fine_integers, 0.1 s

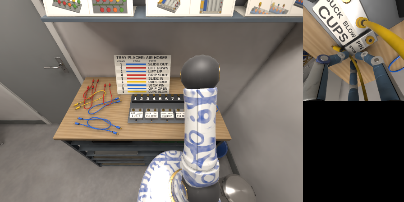R 457 -138 59, 2 -4 -100, 44 -90 5, 15, tips 0 -20 146, 12 7 147, -12 7 148. Base. Head 0 50. Camera 17 151 733, 64 0 -77, 0 -100 0
45673,-13829,5935,30135,6955,222,1520,0,-2019,14586,1154,666,14722,-1150,665,14765,0,0,0,2,8729

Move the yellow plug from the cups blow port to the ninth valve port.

45670,-13831,5937,30135,6955,221,2255,0,-2619,14586,1454,866,14722,-1450,865,14765,5,-8,0,0,8728
